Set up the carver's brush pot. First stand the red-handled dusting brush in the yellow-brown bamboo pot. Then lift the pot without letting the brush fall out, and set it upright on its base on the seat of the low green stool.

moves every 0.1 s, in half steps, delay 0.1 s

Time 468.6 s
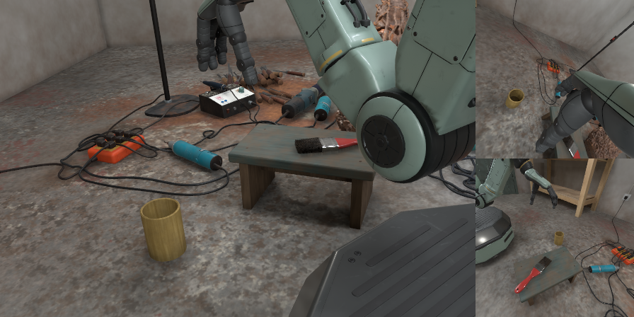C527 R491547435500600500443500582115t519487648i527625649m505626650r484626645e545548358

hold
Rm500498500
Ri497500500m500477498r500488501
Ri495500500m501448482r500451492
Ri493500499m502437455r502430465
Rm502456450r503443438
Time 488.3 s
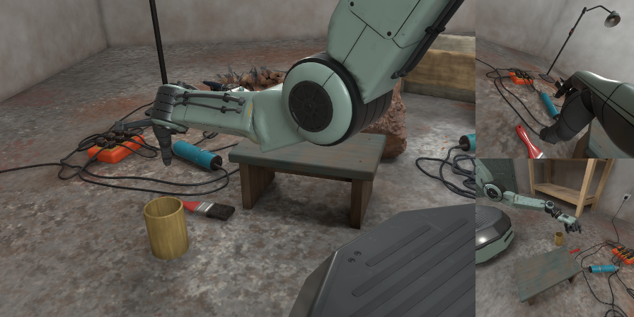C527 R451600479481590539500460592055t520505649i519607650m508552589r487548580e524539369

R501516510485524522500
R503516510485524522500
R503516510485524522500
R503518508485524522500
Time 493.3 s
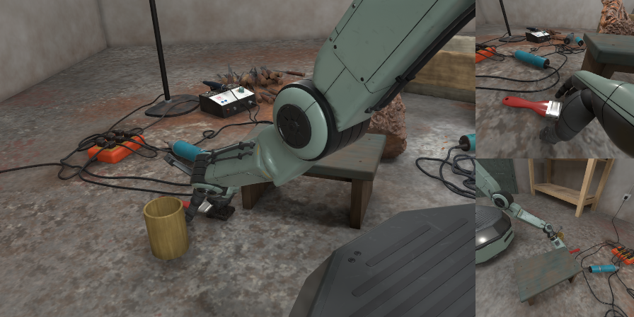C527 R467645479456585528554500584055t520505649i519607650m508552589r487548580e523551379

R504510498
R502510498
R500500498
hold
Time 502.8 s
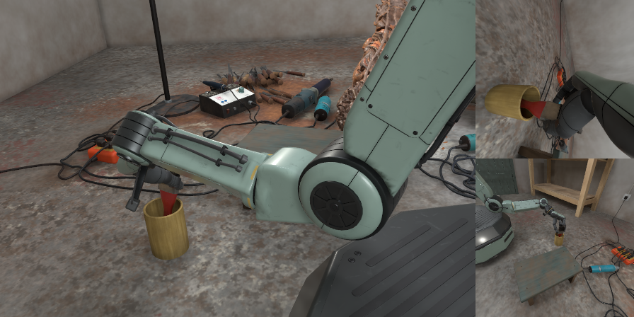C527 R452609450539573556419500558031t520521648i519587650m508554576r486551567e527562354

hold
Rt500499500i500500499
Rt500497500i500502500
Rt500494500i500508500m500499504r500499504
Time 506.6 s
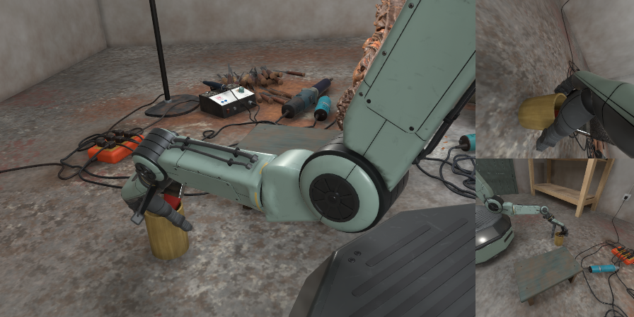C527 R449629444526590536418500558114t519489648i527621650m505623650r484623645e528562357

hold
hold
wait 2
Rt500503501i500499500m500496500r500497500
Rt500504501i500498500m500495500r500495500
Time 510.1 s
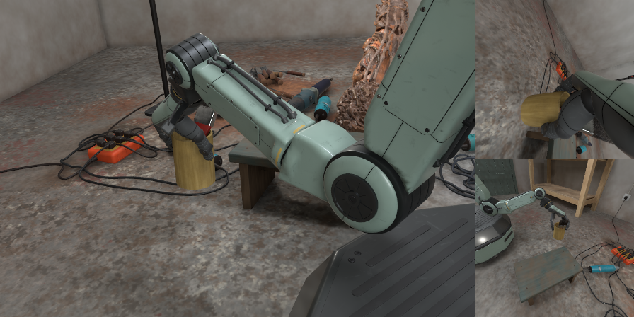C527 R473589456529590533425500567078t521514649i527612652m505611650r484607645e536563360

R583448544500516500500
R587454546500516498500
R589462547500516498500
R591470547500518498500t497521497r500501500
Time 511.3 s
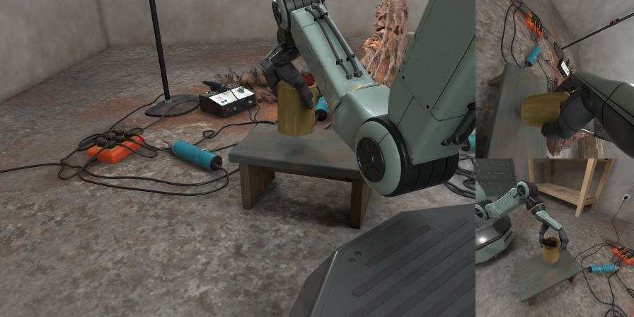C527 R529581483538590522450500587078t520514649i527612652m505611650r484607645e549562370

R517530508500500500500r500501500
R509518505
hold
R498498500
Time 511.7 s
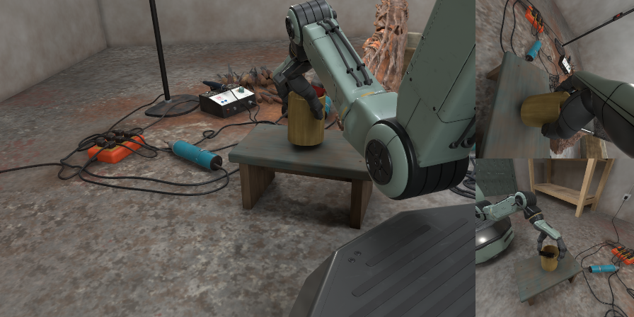C527 R533587485538590521450501587078t520514649i527612652m505611650r484608645e550562370

R498496500502500500500r500499500
hold
hold
R500500498
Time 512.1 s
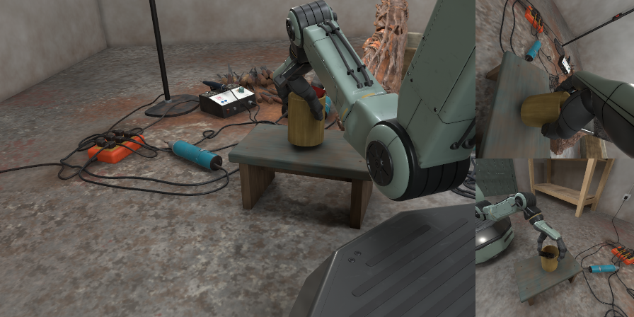C527 R533587485538590522450500587078t520514649i527612652m505611650r484607645e550562370

R500504498r500501500
R498508500
R498508500
R500508500
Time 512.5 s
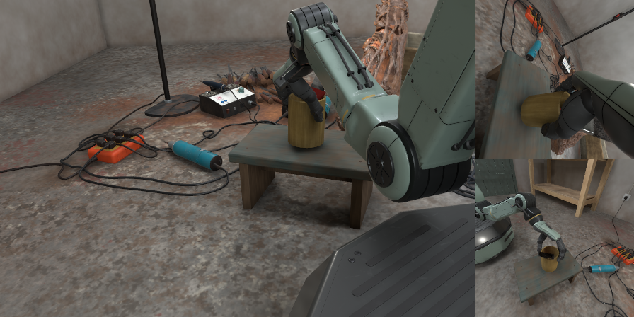C527 R532589485538590522450500587078t520514649i527612652m505611650r484608645e550563369

R500508500r500499500
R500510500
R500510498
R500496500
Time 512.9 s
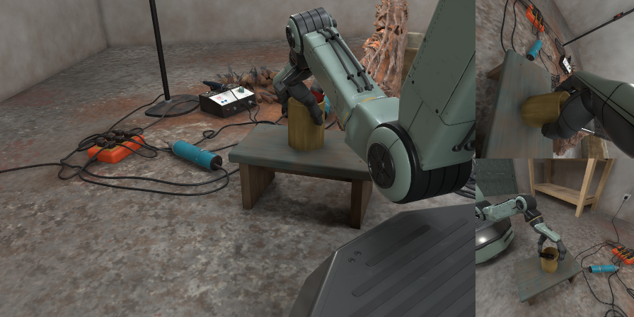C527 R532591485538590522450500587078t519514649i527612652m505611650r484607645e550563368

Rm501485499r500501500
hold
hold
hold
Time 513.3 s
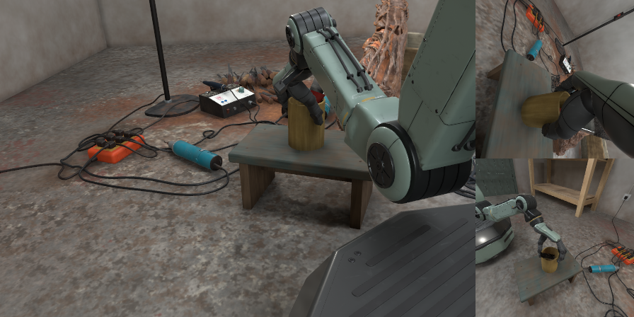C527 R532590485538590522450500587078t519514649i527612652m505611650r484608645e550563369

Rr500499500
R500500498t500516498i499496500m501489499
Rt500505500i500499500m500496500
Rt500499500i500501500m500501500r500501500
Rr500502500
Rt499500500
Rt500499500i500501500m500501500r500502500
Rt500497500i500502500m500503500r500504500
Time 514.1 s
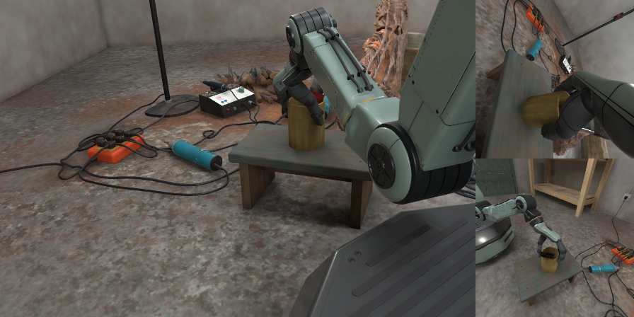C527 R532590485538590522450500587083t519512649i528615652m505613650r484610646e550563368

Rt500491500i500505499m500507500r500507500
Rt500485500i500508498m500509500r500509500
Rt500486501i500510497m500508500r500509500
Rt500488500i500507498m500504500
Rt500494499i500503499m500501500
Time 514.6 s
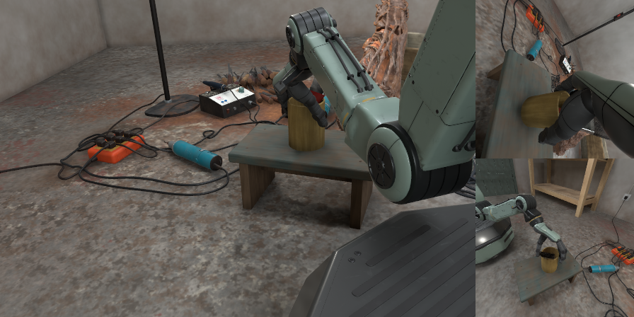C527 R532590484538590522450500587109t519495650i528624650m505623650r484621646e550563368

R498498500m500498500
R489486493
R476472485
R462460477
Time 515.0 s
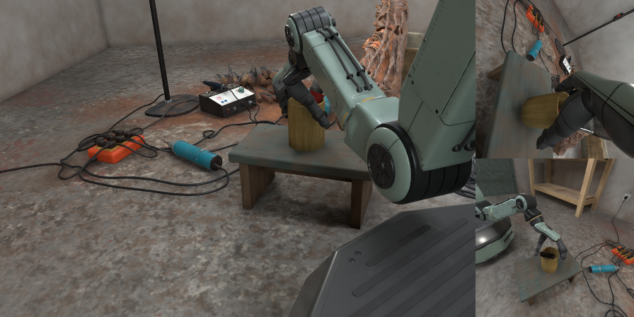C527 R531588483538590522450500587113t519491649i528625649m505622650r484622646e550563368

R453454472
R443450467
R440452465
R443458467
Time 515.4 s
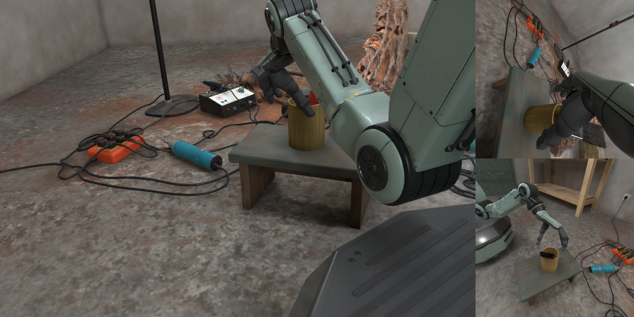C527 R519578477538590523450499587113t519491648i528625649m505622650r484622646e545562368

R451466472
R458472477
R468480482
R483490490i500499500
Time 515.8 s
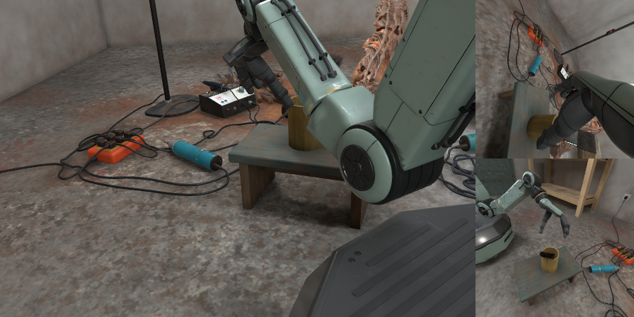C527 R509571471538590523450499587113t519491648i528625649m505622650r484622646e540561369

Ri500498501
Ri500498501
Ri500497501
hold
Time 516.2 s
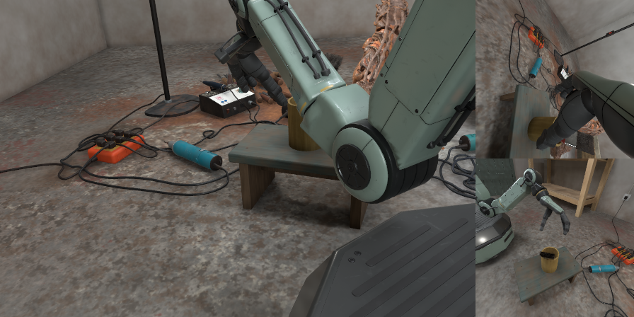C527 R508570470538590522450500587112t519491648i528623650m505622650r484622646e540561369

hold
Ri500502499
hold
hold
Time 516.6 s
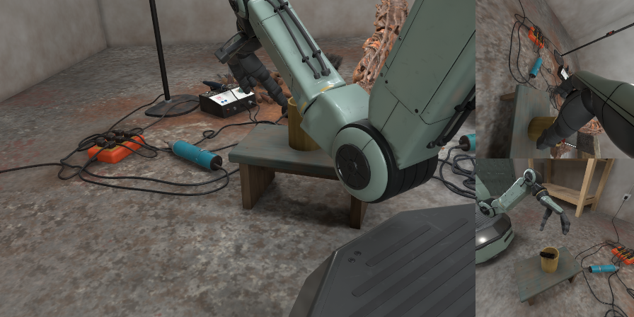C527 R508570470538590522450500587109t519491648i527617652m505622650r484622646e540561369

Ri500505498
hold
hold
hold
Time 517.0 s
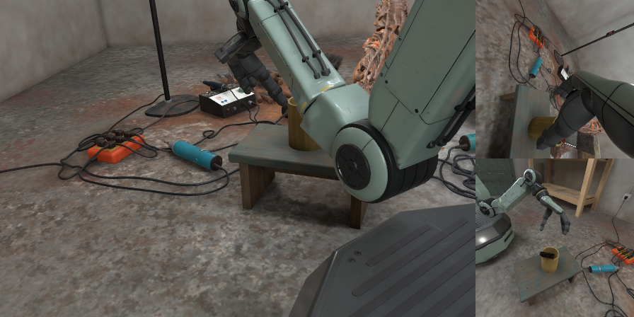C527 R508570470538590522450500587109t519491648i527616652m505622650r484622646e540561369

hold
hold
hold
hold
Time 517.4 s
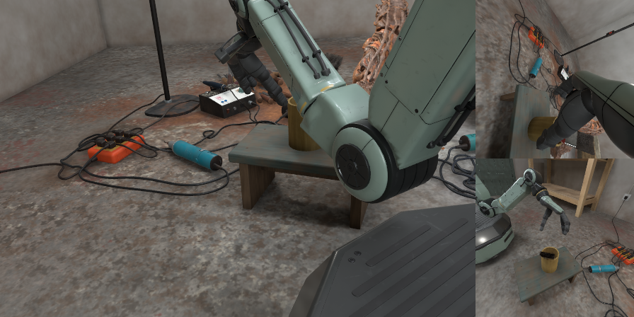C527 R508570470538590522450500587109t519491648i527616652m505622650r484622646e540561369

done
